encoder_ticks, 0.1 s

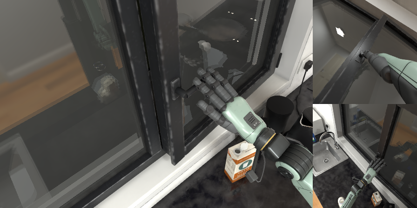R joints -14 31 103 -14 -34 14, 838 170 1374, 88 13 -45, 45 0 89, 34, tips 68 124 89, 35 171 118, 6 184 122, -23 173 117. Torso joints 775. Camera 496 541 1970, 58 -35 -74, -61 -78 -11
1892,2399,3214,1888,1663,2205,34,68,124,89,35,171,118,6,184,122,-23,173,117,775

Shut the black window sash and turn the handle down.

1884,2427,3164,1825,1677,2250,34,68,124,89,35,174,112,6,183,122,-23,173,117,775
